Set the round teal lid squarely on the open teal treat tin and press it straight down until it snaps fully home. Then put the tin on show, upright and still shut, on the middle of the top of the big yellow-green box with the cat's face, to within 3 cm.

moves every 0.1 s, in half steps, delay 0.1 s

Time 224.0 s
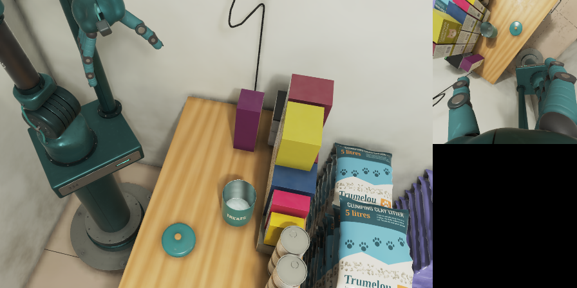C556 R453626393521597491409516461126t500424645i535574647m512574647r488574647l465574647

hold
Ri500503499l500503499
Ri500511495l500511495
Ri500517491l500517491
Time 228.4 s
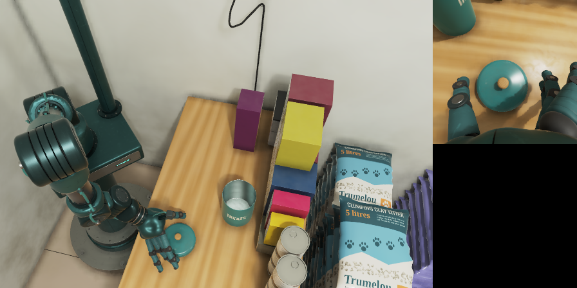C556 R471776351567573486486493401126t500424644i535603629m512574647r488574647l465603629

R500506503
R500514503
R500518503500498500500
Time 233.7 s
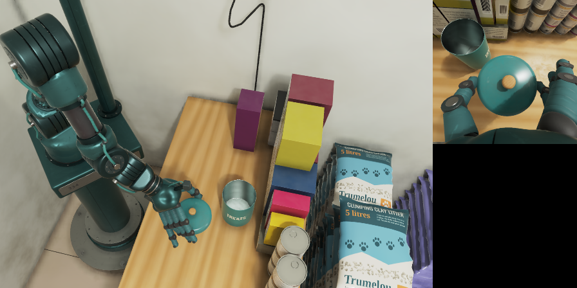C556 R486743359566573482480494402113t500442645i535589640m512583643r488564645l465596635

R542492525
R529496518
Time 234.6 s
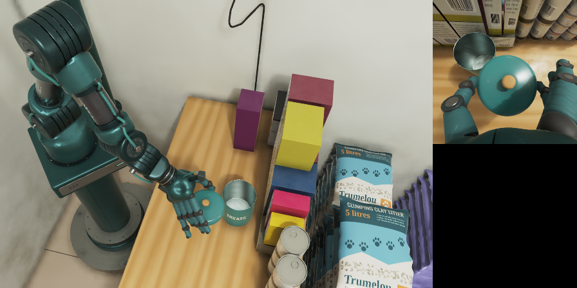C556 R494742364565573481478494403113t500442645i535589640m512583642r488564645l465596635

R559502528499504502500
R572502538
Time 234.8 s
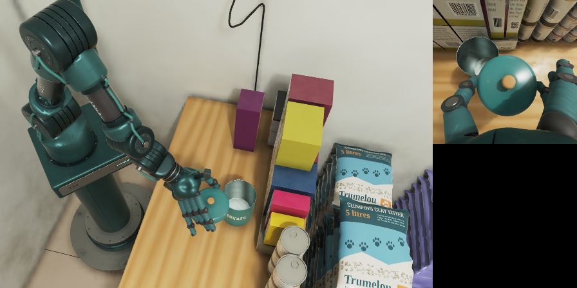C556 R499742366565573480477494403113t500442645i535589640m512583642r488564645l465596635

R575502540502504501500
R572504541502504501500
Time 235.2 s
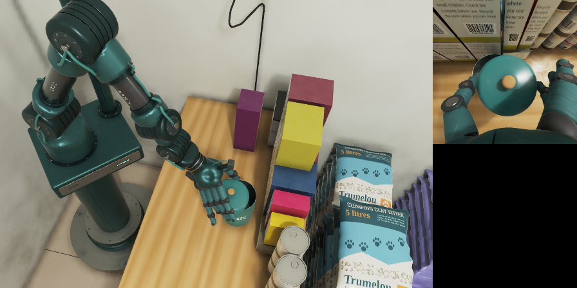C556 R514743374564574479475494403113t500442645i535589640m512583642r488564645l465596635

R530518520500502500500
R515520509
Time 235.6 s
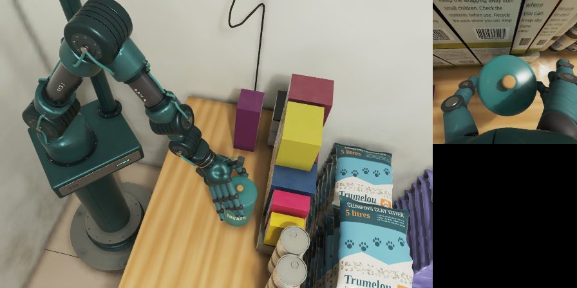C556 R520747378563574478473494404113t500442645i535589640m512583642r488564645l465596635

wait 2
R500502500
R500506500
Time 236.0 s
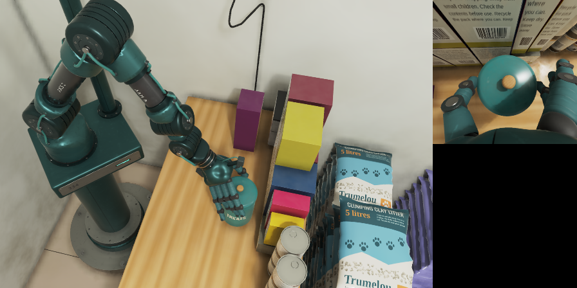C556 R520747378563574478473494404113t500442645i535589640m512583642r488564645l465596635

R500510500
R500512500
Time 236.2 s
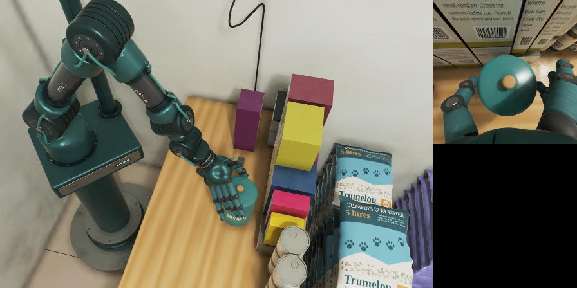C556 R520747378563574478473494404113t500442645i535589640m512583642r488564645l465596635

R500512500
R500512500
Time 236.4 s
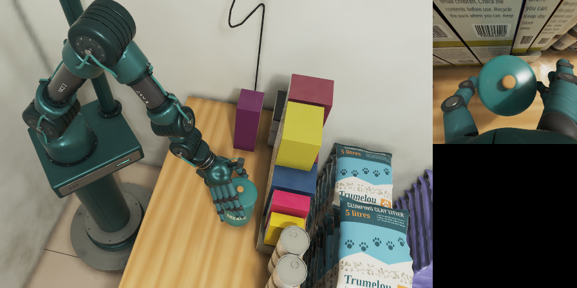C556 R520748378563574478473494404113t500442645i535589640m512583642r488564645l465596635

R500512500
R500512500
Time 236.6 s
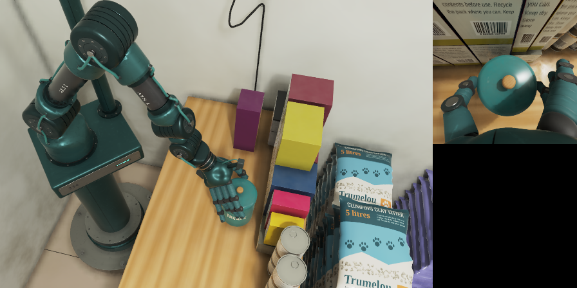C556 R520750378563574478473494404113t500442645i535589640m512583642r488564645l465596635

R500510500
R499510502
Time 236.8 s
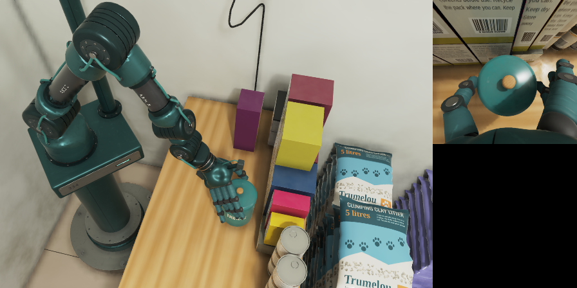C556 R520751378563574478473494404113t500442645i535589640m512583642r488564645l465596635

R499510502
R500514500
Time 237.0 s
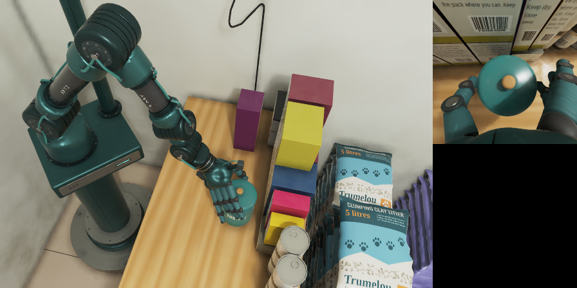C556 R520752378564574478473494404113t500442645i535589640m512583642r488564645l465596635

R498514499
hold
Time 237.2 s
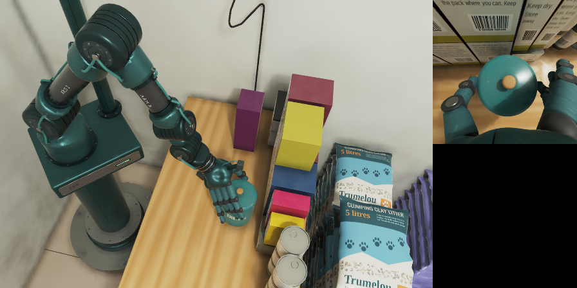C556 R520752378564574478473494404113t500443645i535589640m512583642r488564645l465596635

hold
Rt500521500r500468501
Rt500507501r500489502
Rt500499500r500500501
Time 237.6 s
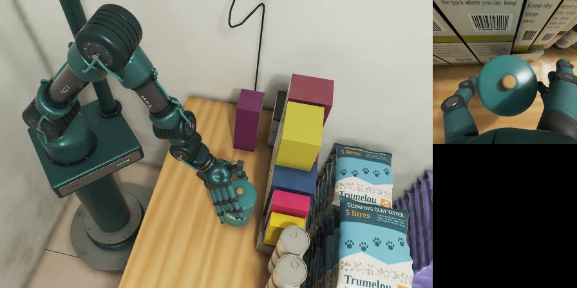C556 R520752378564574478473494404113t500443645i535589640m512583642r488565645l465596635

Rr500500501
Rt500499500r500500501
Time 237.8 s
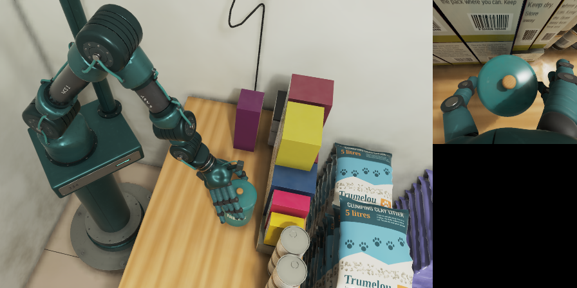C556 R520753378564574478473494404115t500442645i535589640m512583642r488566645l465596635

Rr500501500
Rt500498501r500502500
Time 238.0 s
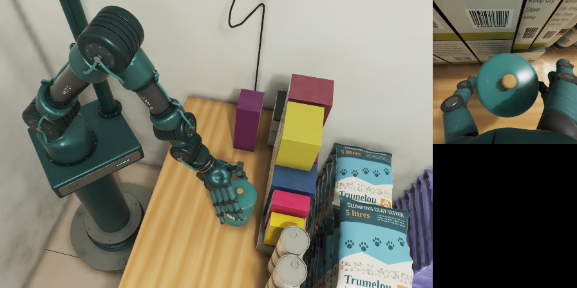C556 R520753378563574478473494404116t500440644i535589640m512583642r488567645l465596635

Rt500491501i500504497m500497501r500507500l500502498
Rt500486501i500509494m500494503r500508501l500504496
Rt500489501i500510492m500493503
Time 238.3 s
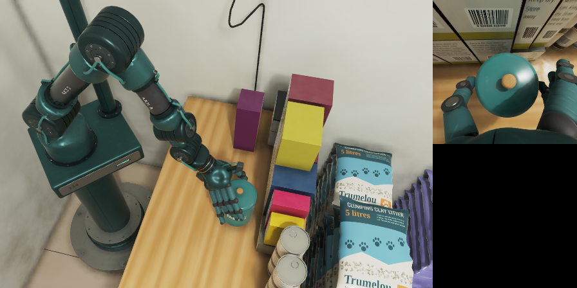C556 R520754378563574478473494404120t500438645i535590639m512582643r488569645l465596635

Rt500491499i500509493r500501501l500504497
Ri500506495m500496502l500503498
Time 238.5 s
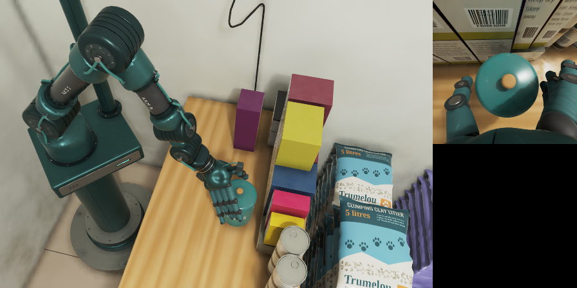C556 R520754378563574478473494404126t500428646i535596635m512578645r488576645l465596635

Rl500504497
Ri500502498l500504496
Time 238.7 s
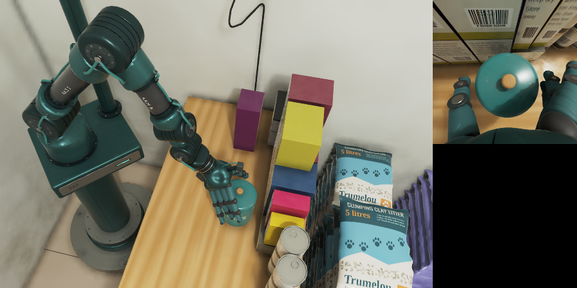C556 R520754378563574478473494404126t500425645i535600631m512576646r488575646l465597634

R499500502l500504496
R489504501501502498500l500504496
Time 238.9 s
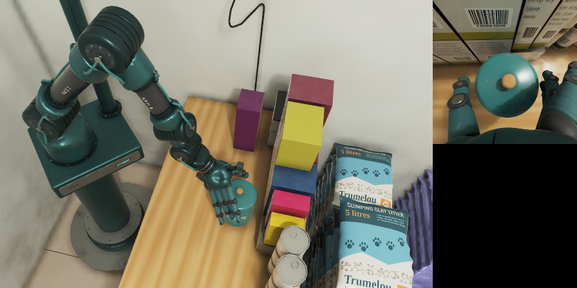C556 R520754378563574478473494404126t500424645i535601630m512575646r488575646l465599632

R478510503504504495500l500504496
R473524502505508494500
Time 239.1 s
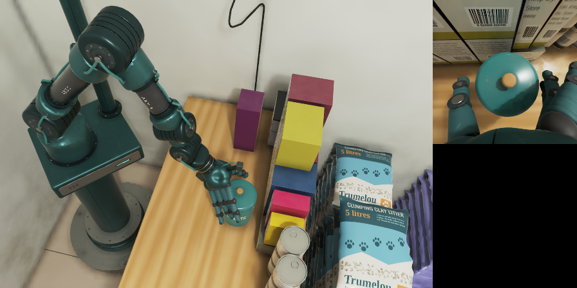C556 R519754378564574478473494404126t500424645i535602630m512574647r488575646l465598633

R475536503506510492500
R484542501508508493500
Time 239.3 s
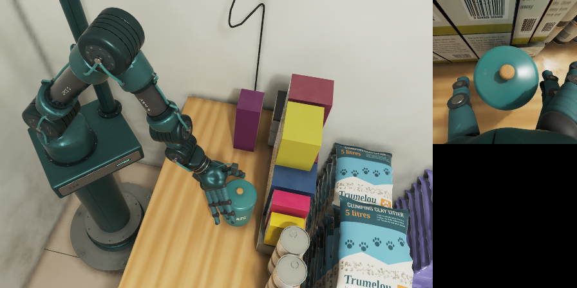C556 R516756378565573477470497405126t500424645i535602629m512574647r488575646l465598633

R494540501508508493500
R501536498505508494500l500504496
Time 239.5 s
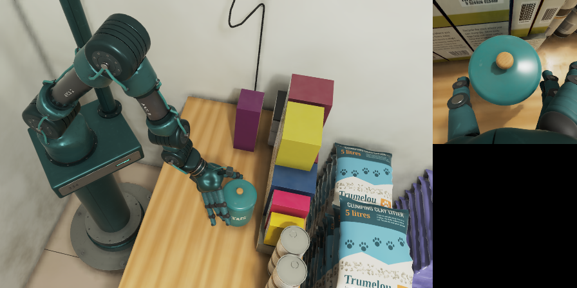C556 R514760379566572477467500406126t500424645i535602629m512574647r488575646l465598633

R500526500504504495500
R500514500
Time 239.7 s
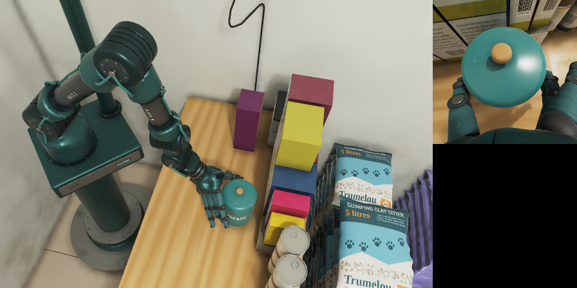C556 R514764379567571477464503407126t500424645i535602629m512574647r488575646l465598633

hold
Rl500504496
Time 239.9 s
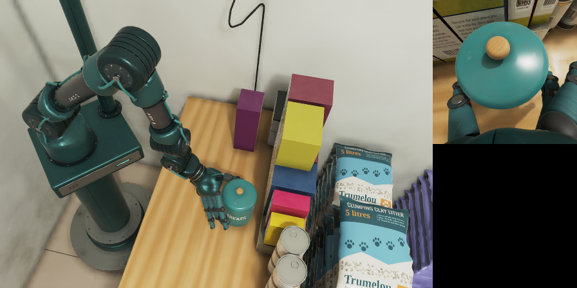C556 R514766379567570477464504407126t500424645i535602629m512574647r488575646l465598633

R500500500500502500500
hold
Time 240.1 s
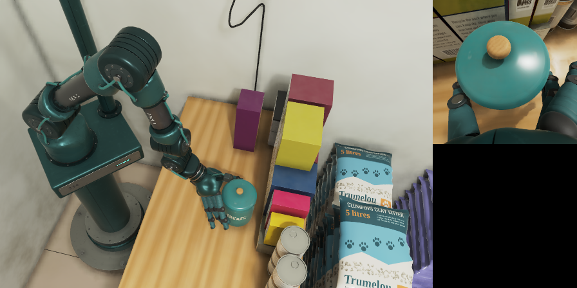C556 R514766379567570477464504407126t500424645i535602629m512574647r488575646l465598633

hold
Rl500504496
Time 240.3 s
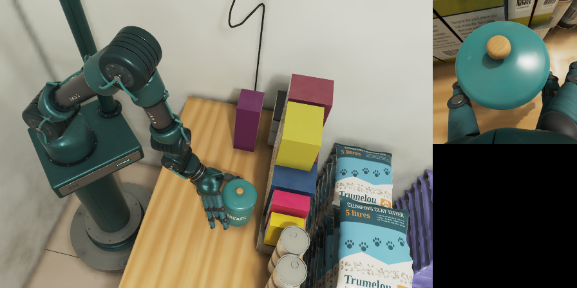C556 R514766379567570477463504407126t500424645i535602629m512574647r488575646l465598634

Rt500503500m500496500r500495501l500505495
Rt500507500m500493500r500492501
Rt500510500m500490500r500489500
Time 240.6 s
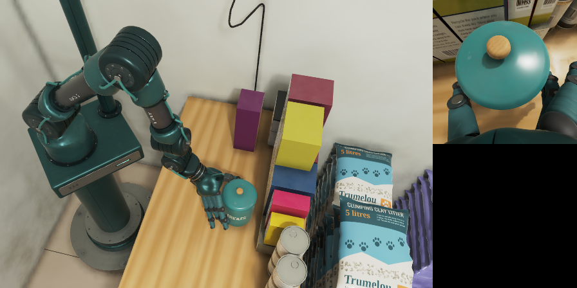C556 R514766379567570477463504407126t500426645i535602629m512572647r488572647l465598634

Rt500511500m500490500r500489500
Rt500509499m500489499r500489499
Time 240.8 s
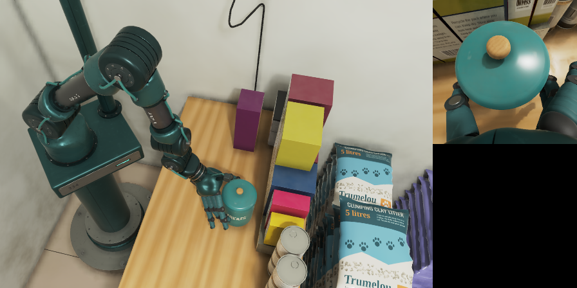C556 R514766379567570477463504407115t500432645i535602629m512565647r488565647l465598633

Rt500508500m500489500r500490500
Rt500506499m500489500r500489500
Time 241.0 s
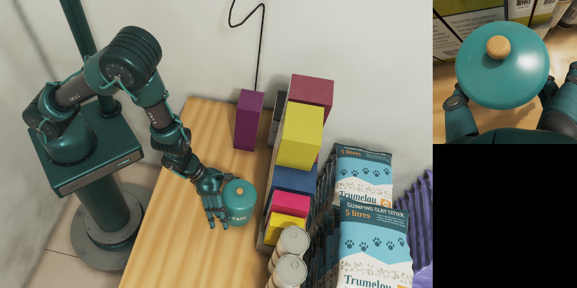C556 R514766379567570477463504407103t500437645i535602629m512559647r488558647l465598633

Rt500506499m500499500r500489500
Rm500501500r500495500
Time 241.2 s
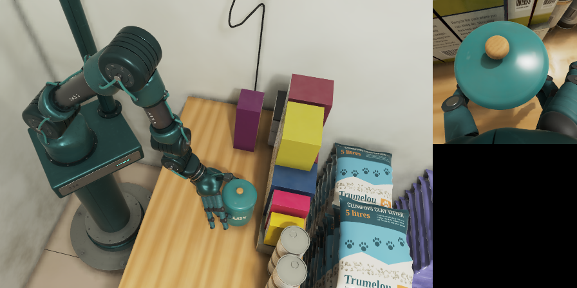C556 R514766379567570477463504407096t500439645i535602629m512555647r488552647l465598633

R500500500t500502501m500495500l500504496
Rt500515502i500495504m500484500r500487500l500502499
Rt500528502i500494505m500475500r500477500l500499501
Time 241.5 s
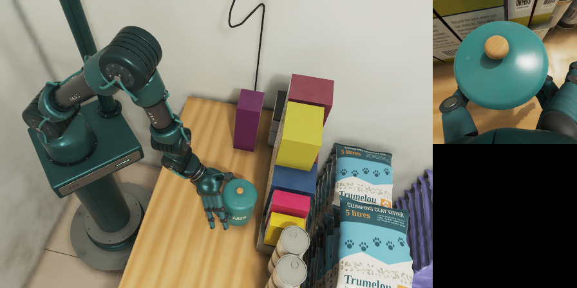C556 R514766379567570477463504407096t500439644i535602629m512555646r488552646l465598633

Rt500532501i500494505m500475500r500476499l500496503
Rt500534499i500494505m500472498r500473497l500493505
